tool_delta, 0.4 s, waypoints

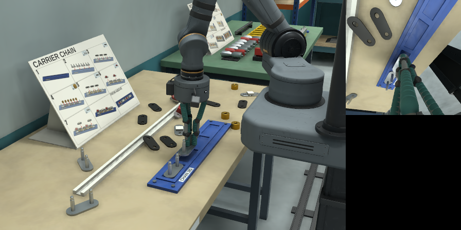R 52 572 1168, -1 100 0, 69 0 73, 9. Base. Camera 1471, 0 39 92, 100 0 0

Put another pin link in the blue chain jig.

R500501506500500502491
